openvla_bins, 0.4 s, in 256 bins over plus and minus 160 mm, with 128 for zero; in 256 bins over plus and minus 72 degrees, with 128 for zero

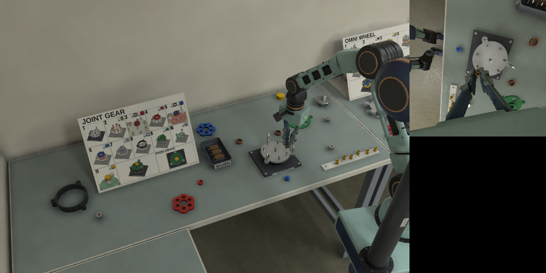R 331 20 1606, 2 73 68, -75 -44 49, 11. Base. Camera 1224, -2 -74 -67

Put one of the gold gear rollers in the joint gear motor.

127 137 134 128 128 128 0 128 128 128
